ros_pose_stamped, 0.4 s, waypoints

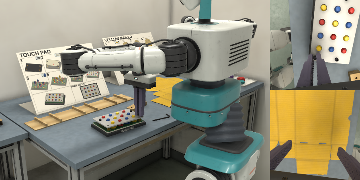R 331 -347 949, 0 0 -100, -97 23 0, 126. L 291 86 875, -1 0 -100, 100 2 -1, 9. Base. Camera -446 1027 1354, 60 -74 -30, -78 -63 0
right_pose: {position: {x: 0.3313, y: -0.3471, z: 0.9493}, orientation: {x: 0.620, y: -0.785, z: -0.001, w: 0.000}}
right_gripper: {position: 0.1256}
left_pose: {position: {x: 0.2914, y: 0.0865, z: 0.8749}, orientation: {x: -0.702, y: -0.712, z: 0.002, w: 0.002}}
left_gripper: {position: 0.0089}
base: {forward: 0.0000, left: 0.0000, turn_left: 0.000}

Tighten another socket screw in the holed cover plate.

right_pose: {position: {x: 0.3314, y: -0.3470, z: 0.9495}, orientation: {x: 0.622, y: -0.783, z: -0.003, w: 0.000}}
left_pose: {position: {x: 0.2916, y: 0.0871, z: 0.8751}, orientation: {x: -0.925, y: -0.380, z: -0.001, w: 0.000}}
left_gripper: {position: 0.0062}
